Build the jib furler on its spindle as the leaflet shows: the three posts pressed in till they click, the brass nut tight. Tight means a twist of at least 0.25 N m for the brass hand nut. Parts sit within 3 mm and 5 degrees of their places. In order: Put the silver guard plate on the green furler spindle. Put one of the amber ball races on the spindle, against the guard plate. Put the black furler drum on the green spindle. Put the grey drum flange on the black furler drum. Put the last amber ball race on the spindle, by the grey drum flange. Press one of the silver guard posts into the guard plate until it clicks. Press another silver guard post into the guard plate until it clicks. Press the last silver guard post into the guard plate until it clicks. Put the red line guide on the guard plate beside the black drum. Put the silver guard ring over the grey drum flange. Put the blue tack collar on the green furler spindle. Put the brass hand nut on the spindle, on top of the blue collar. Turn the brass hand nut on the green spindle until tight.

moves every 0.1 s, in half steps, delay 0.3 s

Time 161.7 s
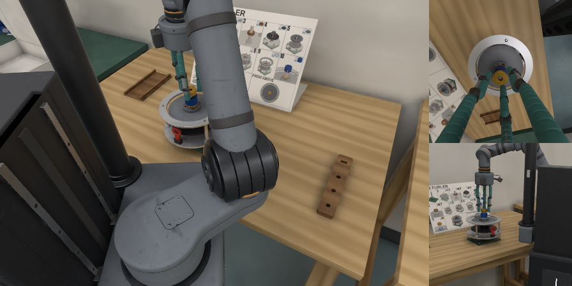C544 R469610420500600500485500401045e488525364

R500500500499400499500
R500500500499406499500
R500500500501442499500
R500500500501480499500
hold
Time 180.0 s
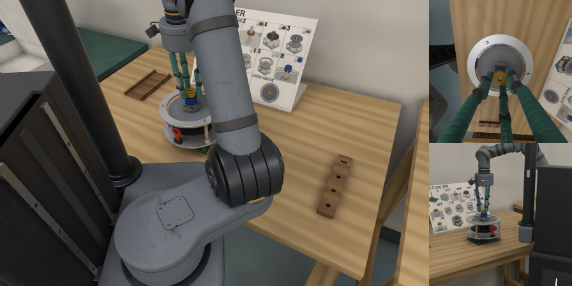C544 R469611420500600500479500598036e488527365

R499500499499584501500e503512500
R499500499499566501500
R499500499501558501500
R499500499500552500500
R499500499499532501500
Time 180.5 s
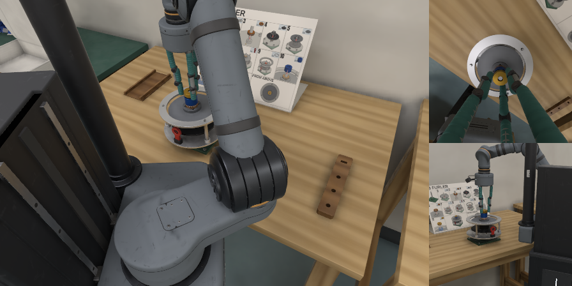C544 R470611420500600500563500577036e488529364

hold
hold
R499500499500504500517
hold
hold
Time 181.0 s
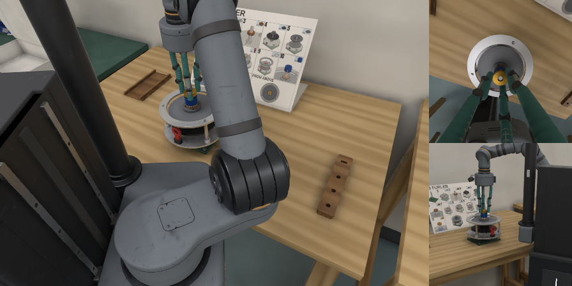C544 R470611420500600500583500556036e488529364

hold
hold
hold
R501496501
R500480500
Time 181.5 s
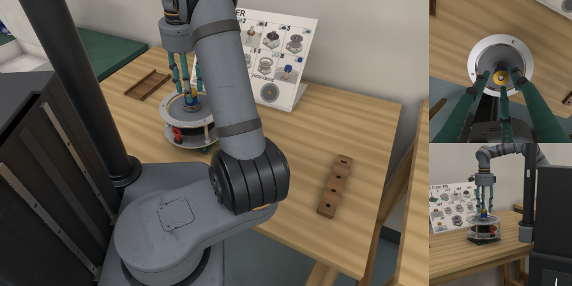C544 R469611420500600500583500555053e488529364

R503458500
R513436495
R528428488
R556444479
R580468471
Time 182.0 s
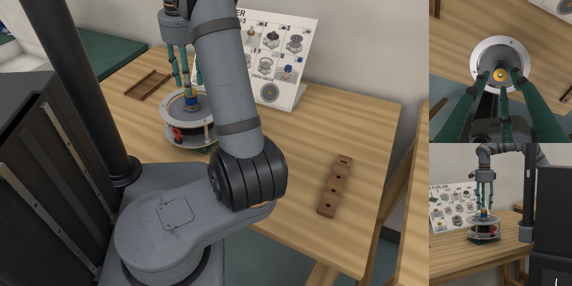C544 R470607420500600500584500555053e489528364

R594484465
R597490465
R587494467
R574496471
R555496480
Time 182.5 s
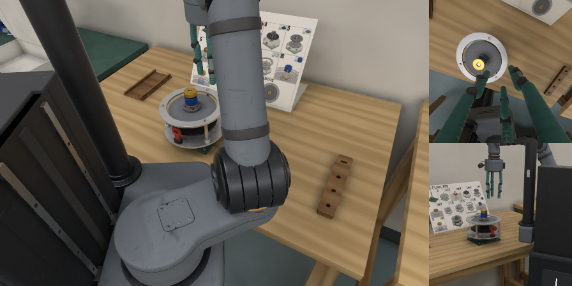C544 R489594413500600500583500555053e497523355

R534498488
R515500493
R504500498
hold
hold
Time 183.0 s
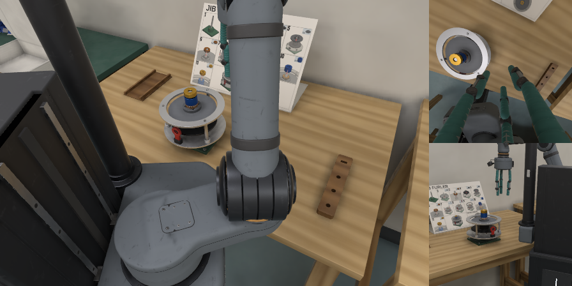C544 R505593407499600500583500555053e505521348

hold
hold
hold
hold
hold
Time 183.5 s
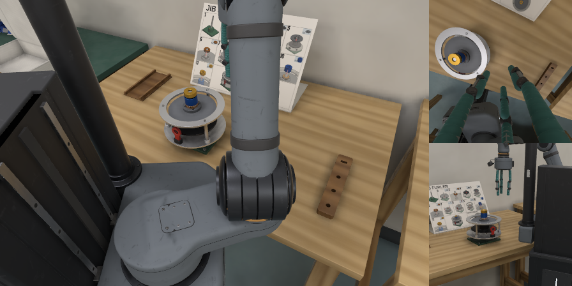C544 R505593407500600500584500555053e505521348

hold
hold
hold
hold
hold
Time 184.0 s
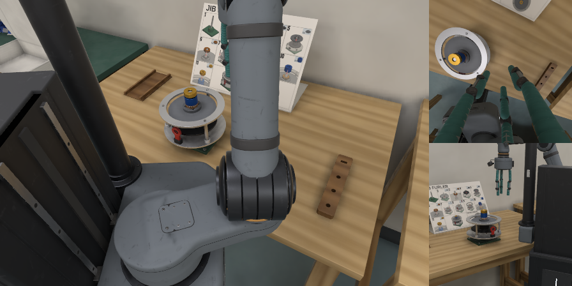C544 R505593407500600500583500555053e505521348

done
